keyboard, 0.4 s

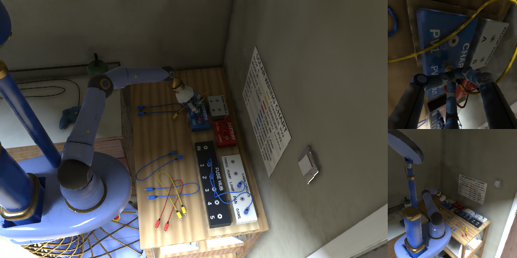R 65 1244 968, 56 82 -11, 79 -57 -23, 4, tips 0 -5 142, 12 4 145, -12 4 145. Base. Camera 2098, 3 83 56, 100 -4 0

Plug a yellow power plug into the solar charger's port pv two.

> f5 x4 thumb 0 -1 1 index 1 1 1
